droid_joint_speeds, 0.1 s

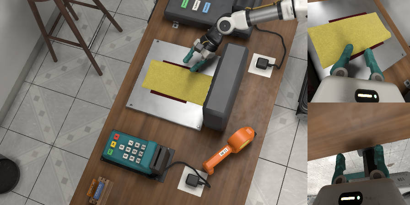R joints -41 21 -9 104 4 55 31, 400 47 54, 0 0 -100, 0 -100 0, 72. L joints 15 67 -6 41 138 -35 64, 698 476 52, 48 63 -62, 80 -60 0, 28. Torso joints 611. Camera 437 1037 1256, 26 -29 -92, -92 -36 -14

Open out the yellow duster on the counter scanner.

[0.00, 0.00, 0.00, -0.01, 0.00, 0.00, 0.00, 0.00, -0.01, 0.20, -0.04, -0.28, -0.02, -0.15, 0.02, 0.69, -0.001]
